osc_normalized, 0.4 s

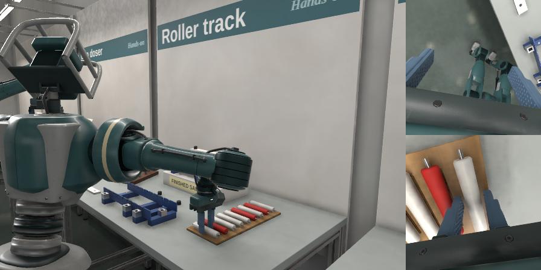R 253 -397 26, 0 1 -100, -87 50 1, 31. L 362 361 338, 0 -1 -100, 29 -96 1, 110. Base. Camera -658 -664 468, 95 29 -13, 29 -96 1

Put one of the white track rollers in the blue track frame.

[0.001, -0.001, -0.003, 0.000, 0.000, 0.000, 1.00, 0.000, 0.000, 0.000, 0.000, 0.000, 0.000, -1.00, 0.000, 0.000, 0.000]
